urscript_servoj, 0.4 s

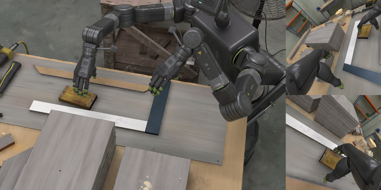R joints 108 25 -67 63 81 -74 -2, 716 -116 876, 0 0 -100, 79 62 0, 96, tips 15 -9 124, 21 103 125, 4 104 125, -12 104 122, -28 102 104. L joints 121 35 -52 100 74 -116 55, 532 166 1045, 0 0 -100, -100 0 0, 96, tips 15 12 123, 21 -106 124, 4 -106 125, -13 -107 122, -28 -104 102. Torso joints 104. Camera 1246 1077 2299, -37 -54 -75, -84 54 2
servoj([1.8835, 0.4346, -1.1731, 1.0971, 1.4106, -1.2865, -0.0353]) # right
rq_move(0) # right
set_thumb([0.015, -0.009, 0.124]) # right
set_index([0.021, 0.103, 0.125]) # right
set_middle([0.004, 0.104, 0.125]) # right
set_ring([-0.012, 0.104, 0.122]) # right
set_little([-0.028, 0.102, 0.104]) # right
servoj([2.1154, 0.6037, -0.9162, 1.7473, 1.2860, -2.0192, 0.9682]) # left
rq_move(0) # left
set_thumb([0.015, 0.012, 0.123]) # left
set_index([0.021, -0.106, 0.124]) # left
set_middle([0.004, -0.106, 0.125]) # left
set_ring([-0.013, -0.107, 0.122]) # left
set_little([-0.028, -0.104, 0.102]) # left
set_torso([0.104])

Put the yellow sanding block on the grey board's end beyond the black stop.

servoj([1.8993, 0.3157, -1.1587, 0.7895, 1.4103, -1.2477, -0.2091]) # right
rq_move(4) # right
set_thumb([0.015, -0.008, 0.125]) # right
set_index([0.021, 0.101, 0.125]) # right
set_middle([0.004, 0.101, 0.125]) # right
set_ring([-0.012, 0.102, 0.122]) # right
set_little([-0.027, 0.099, 0.105]) # right
